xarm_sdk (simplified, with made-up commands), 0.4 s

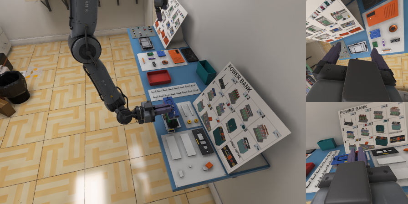R 256 -341 945, 99 11 0, 11 -99 0, 11. L 325 329 1114, 20 30 -93, -41 -84 -35, 94. Base. Camera 118 -921 1622, 8 68 -73, 99 -12 0
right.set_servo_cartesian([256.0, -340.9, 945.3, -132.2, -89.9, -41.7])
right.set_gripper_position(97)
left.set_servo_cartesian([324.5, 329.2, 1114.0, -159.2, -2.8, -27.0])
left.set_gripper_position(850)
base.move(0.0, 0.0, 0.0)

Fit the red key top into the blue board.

right.set_servo_cartesian([264.2, -339.2, 941.1, -133.5, -89.9, -40.3])
right.set_gripper_position(0)
base.move(0.2, -0.2, 0.0)
